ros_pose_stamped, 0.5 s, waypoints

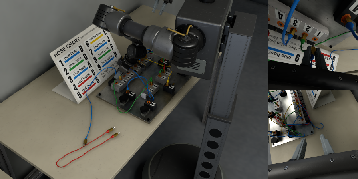R 384 -440 244, 20 54 -82, 94 -35 0, 40. L 443 34 100, 50 1 -86, -1 100 0, 13. Base. Camera -114 1291 1232, 26 -70 -67, -93 -36 1
right_pose: {position: {x: 0.3843, y: -0.4400, z: 0.2442}, orientation: {x: -0.783, y: -0.545, z: -0.246, w: 0.174}}
right_gripper: {position: 0.0404}
left_pose: {position: {x: 0.4433, y: 0.0337, z: 0.1003}, orientation: {x: -0.007, y: 0.965, z: 0.001, w: 0.261}}
left_gripper: {position: 0.0133}
base: {forward: 0.0000, left: 0.0000, turn_left: 0.000}

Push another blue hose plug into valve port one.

right_pose: {position: {x: 0.3833, y: -0.4403, z: 0.2451}, orientation: {x: -0.783, y: -0.545, z: -0.246, w: 0.174}}
left_pose: {position: {x: 0.4430, y: 0.0345, z: 0.0974}, orientation: {x: -0.009, y: 0.966, z: 0.001, w: 0.260}}
left_gripper: {position: 0.0069}
base: {forward: -0.0001, left: 0.0000, turn_left: -0.001}
